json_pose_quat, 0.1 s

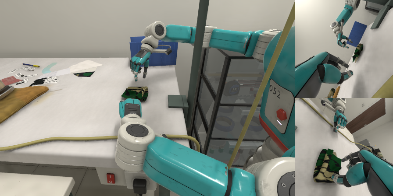R 470 -125 843, 10 9 -99, 54 83 13, 21, tips 9 10 82, 10 52 83, 4 28 49, -6 26 43, -14 26 40. L 475 36 811, 31 -64 -70, 0 74 -67, 3, tips 10 -22 82, 10 -40 83, 4 -29 49, -6 -27 44, -14 -26 39. Camera 398 357 1058, 9 -85 -52, -100 -9 -3
{"right": {"position": [0.470, -0.125, 0.843], "rotation": [0.033, 0.282, 0.957, 0.056], "gripper": 0.021, "thumb": [0.009, 0.010, 0.082], "index": [0.010, 0.052, 0.083], "middle": [0.004, 0.028, 0.049], "ring": [-0.006, 0.026, 0.043], "little": [-0.014, 0.026, 0.040]}, "left": {"position": [0.475, 0.036, 0.811], "rotation": [0.145, -0.058, 0.921, -0.356], "gripper": 0.003, "thumb": [0.010, -0.022, 0.082], "index": [0.010, -0.040, 0.083], "middle": [0.004, -0.029, 0.049], "ring": [-0.006, -0.027, 0.044], "little": [-0.014, -0.026, 0.039]}}

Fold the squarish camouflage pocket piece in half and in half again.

{"right": {"position": [0.469, -0.113, 0.841], "rotation": [0.007, 0.358, 0.932, 0.048], "thumb": [0.010, 0.009, 0.082], "middle": [0.004, 0.028, 0.048]}, "left": {"little": [-0.013, -0.025, 0.039]}}
